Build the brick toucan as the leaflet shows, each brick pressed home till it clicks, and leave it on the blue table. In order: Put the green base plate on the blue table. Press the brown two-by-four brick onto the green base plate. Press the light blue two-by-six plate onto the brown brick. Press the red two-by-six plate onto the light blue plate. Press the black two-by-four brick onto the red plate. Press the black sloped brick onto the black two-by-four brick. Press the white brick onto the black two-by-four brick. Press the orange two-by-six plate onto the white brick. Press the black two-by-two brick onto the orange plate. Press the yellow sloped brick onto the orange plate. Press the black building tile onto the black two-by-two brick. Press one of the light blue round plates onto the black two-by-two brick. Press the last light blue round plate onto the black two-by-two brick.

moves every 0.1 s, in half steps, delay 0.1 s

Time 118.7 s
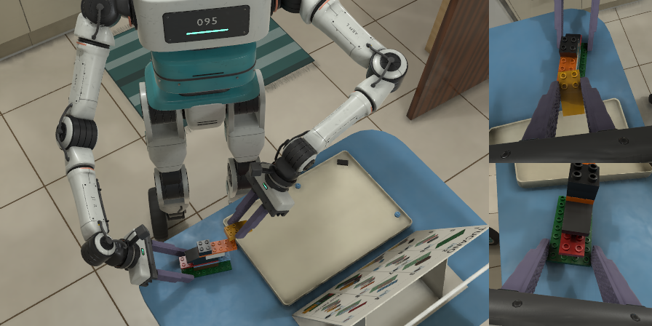C555 R474865423571568517524500403063e405805482 L502836433447581474456500590031e590768503

L468500475498528499500
L471514481498516499500
L482524491
L493518496
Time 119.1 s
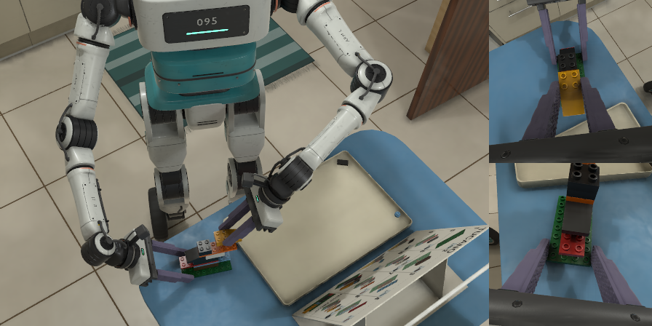C555 R474865423571568517524500403063e405806482 L496836429443581485475500597031e581771497

hold
L501502498500500500500
hold
hold
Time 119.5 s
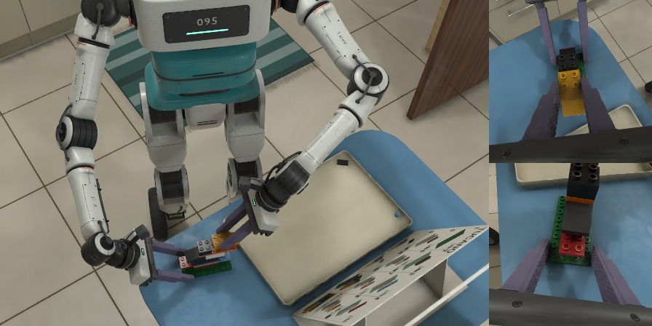C555 R474865423571568517524500403063e405805482 L495839428443581485475500597031e580773496

L496506498
L492512498
L496516500
L499514502
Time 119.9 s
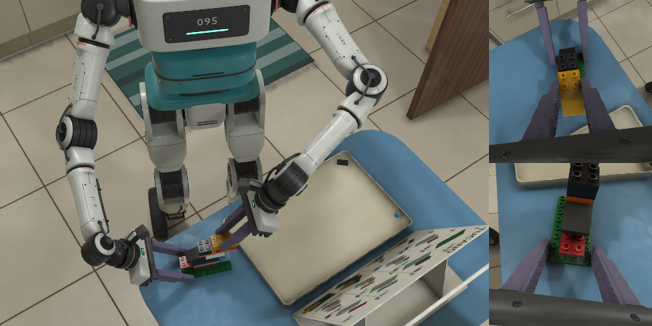C555 R474865423571568517524500403063e405805482 L494840428443581485475500597031e579773496

L499510497
L496506491
L501504494
L504502497500502500500
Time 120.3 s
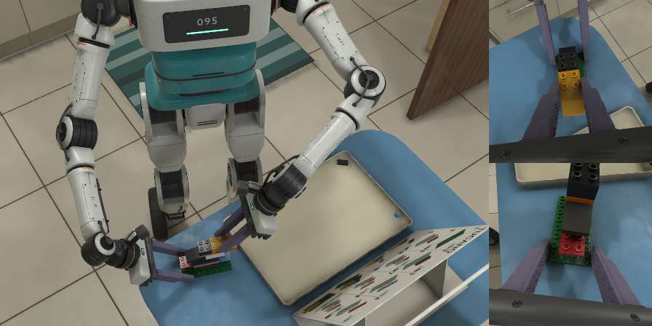C555 R474865423571568517524500403063e405805482 L494842428443581485475500597031e578774496

L499504502
L496504504
L498504504
L499506502
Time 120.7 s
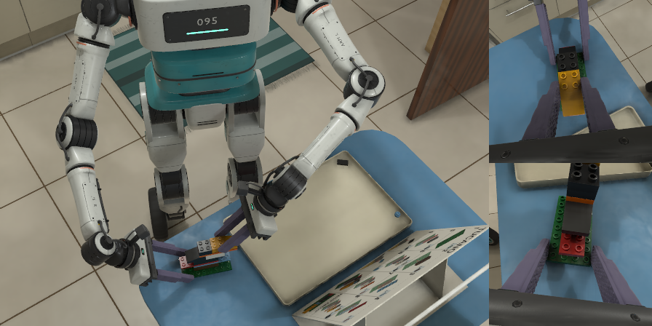C555 R474865423571568517524500403063e405806482 L494842428443581485475500597031e578774496

L501512503503500499500
L502518505
L502524505502502496500
L503530508503502495500
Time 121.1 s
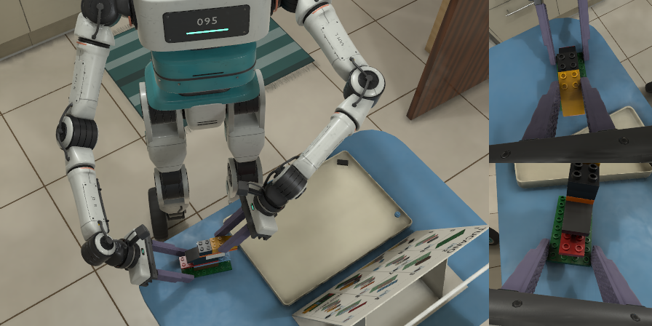C555 R474865423571568517524500403063e406805482 L494842428442580485475500597031e578775496

L504534509
L505538512504502496500
L505536512
hold
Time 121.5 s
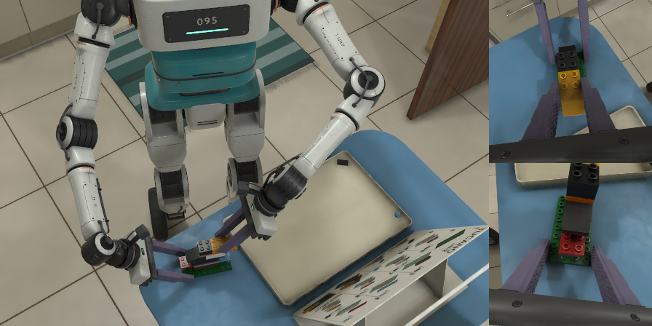C555 R474865423571568517524500403063e406805482 L494843428442580485475501597031e578775496

hold
L502518505504500496500
L500504500504500497515
L500500500503500499514
L500500500501500498500
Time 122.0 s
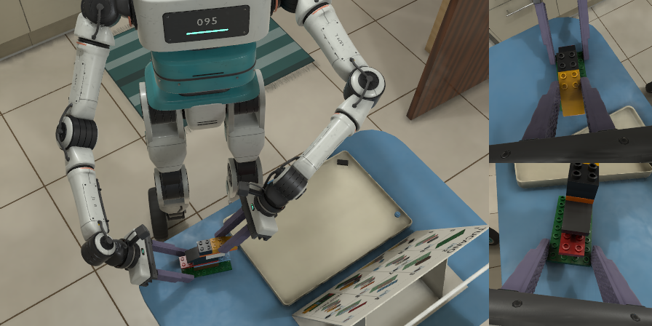C555 R474865423571568517524500403063e405806482 L494843428442580485475500597031e578775496

hold
L500500500
hold
hold
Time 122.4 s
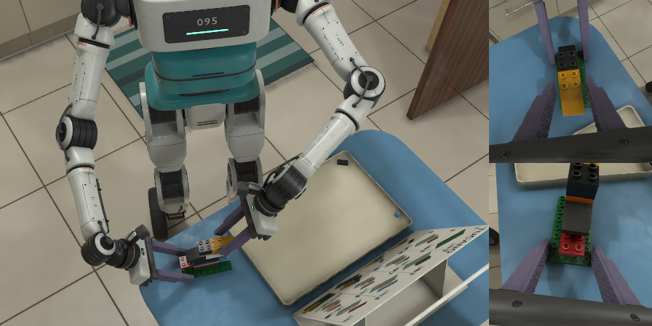C555 R474865423571568517524500403063e405806482 L494843428443581485475500597045e578775496

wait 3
L502498501
L512488504
L525478508500500500503
L548474524500498500500
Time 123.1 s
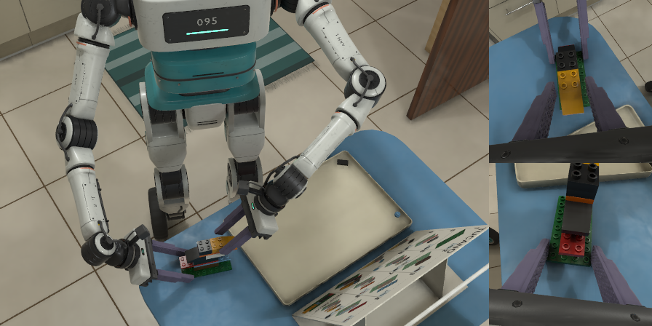C555 R474865423571568517524500403063e405806482 L496841429443581485475500597045e581773497

L567478545501494498500e570474544
L576490559501484498500e581472561
L576504568503474499503
L576512572504468497495
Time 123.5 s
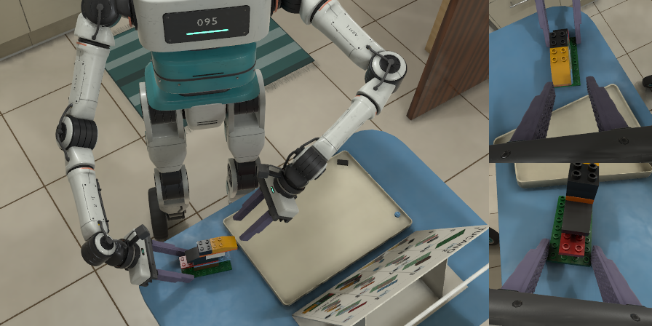C555 R474865423571568517524500403063e405806482 L508837437445581482469501595048e593769506

L575516574504466496500
L572518575504466497500
L571518576504466497505
L571518576504466496500
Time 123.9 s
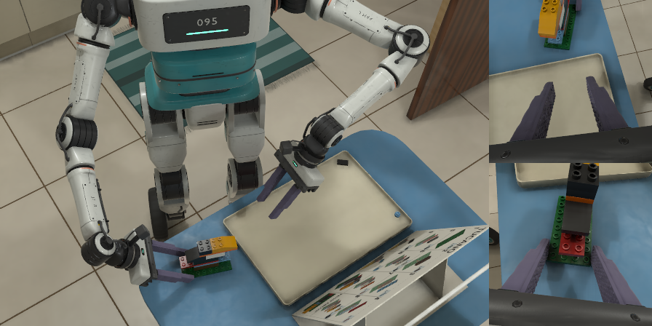C555 R474865423571568517524500403063e405806482 L525840453453583469446500584048e608766525

L572518575504464496500
L573518573504464497500
L575520574505466498500
L575520574505466498500
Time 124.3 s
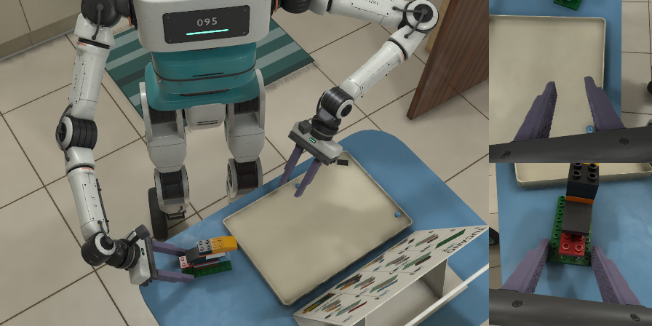C555 R474865423571568517524500403063e405806482 L541844470465585460425500566043e616764547

L572520575505464498500
L574518576506464496500
L574518576506466496500
L574518576505466498500
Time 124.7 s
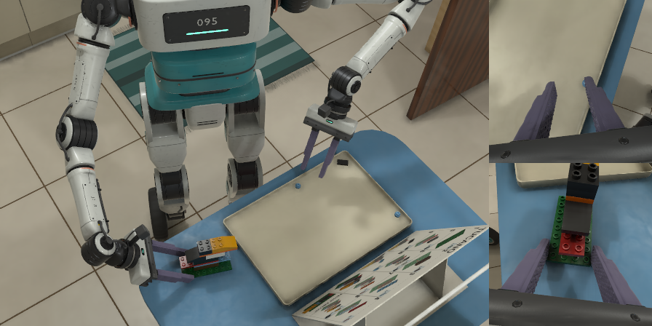C555 R474865423571568517524500403063e405806482 L557848487478586455410500544043e617760570

L574518576505466498500
L571518572504470497500e472470582
L566516565503478499500
L551512550502486501500
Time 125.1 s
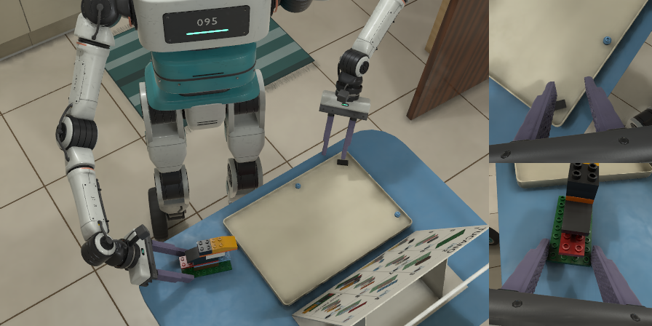C555 R474865423571568517524500403063e405806482 L574851503490588454402500520043e612752589

L532510534
L517504515
L507502504501500498500
L500500500
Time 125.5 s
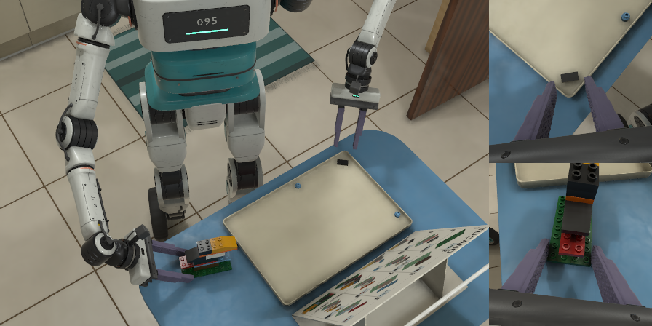C555 R474865423571568517524500403063e405806482 L581853511493588454401499514043e608747597

hold
L499500497500500500460
L498508486500500500460
L497514476500500500460
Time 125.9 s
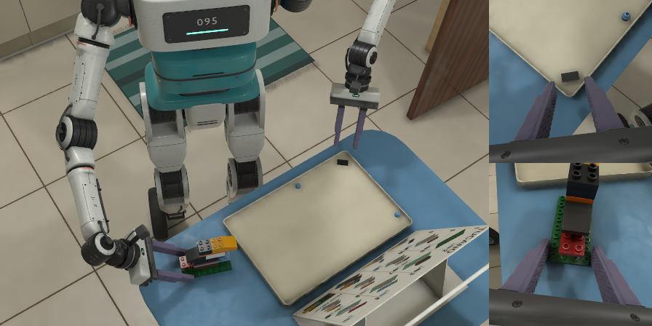C555 R474865423571568517524500403063e405806482 L581853511493588454401500514043e608747597

L494522468
L493526465
L496528473500500500474
L498528486
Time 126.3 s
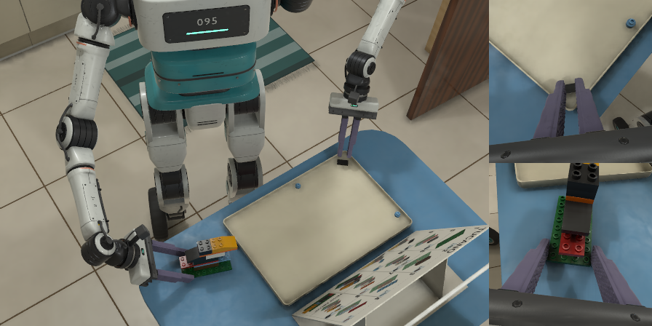C555 R474865423571568517524500403063e405806482 L580858505493588454401500514004e612753589

L500518496
hold
hold
L498500499
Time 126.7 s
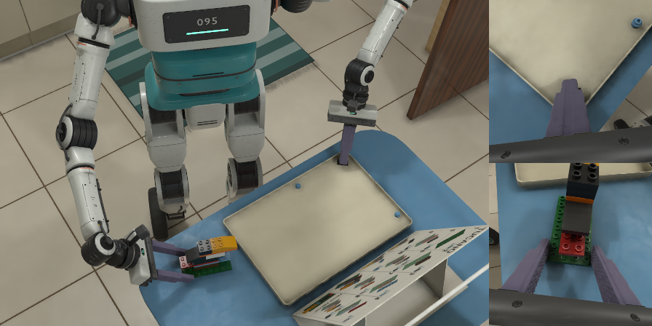C555 R474865423571568517524500403063e405806482 L580862503493588454401500514000e614755585

L498504499
L500508500
L500510500
L499508497
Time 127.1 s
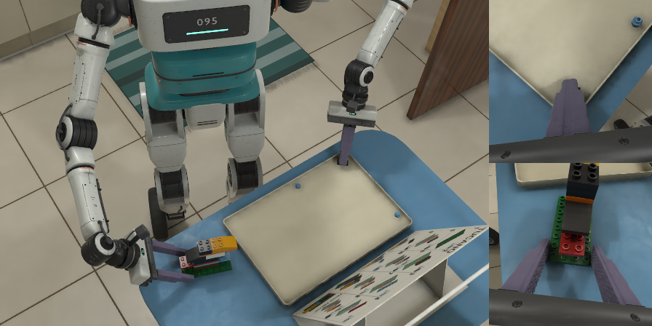C555 R474865423571568517524500403063e405806482 L580863503493588454401500514000e614755584

L500504491
L501504485
L501504480
L501504480
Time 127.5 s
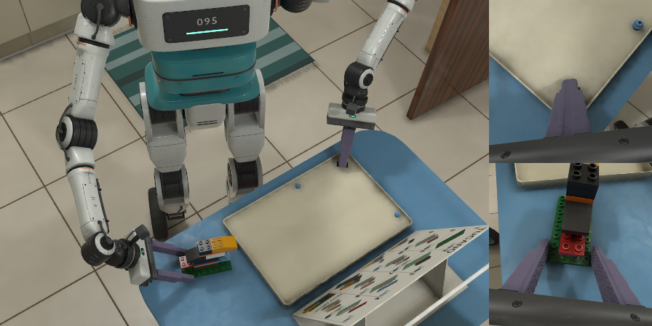C555 R474865423571568517524500403063e405805482 L580863501493588454401500514000e615756582

L501504480
L501504480
L502504487
L502502496500500500540
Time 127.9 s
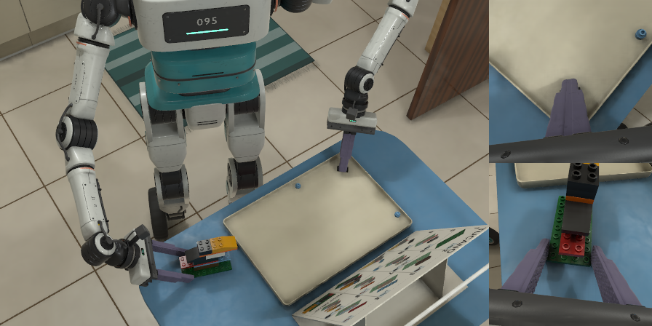C555 R474865423571568517524500403063e405805482 L580863497493588454401500514000e616757579

L502488501500500500540
L502472505500500500540
L503462520500498500540
L504462536500496500521
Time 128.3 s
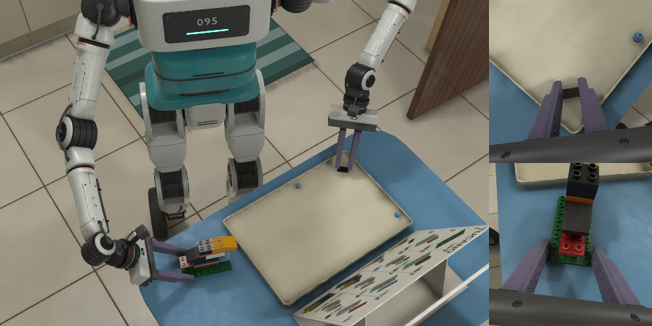C555 R474865423571568517524500403063e405806482 L580859498493588454401500514034e615756581

L505472538500496500500
L503484533500496500500
L502494519
L501498507
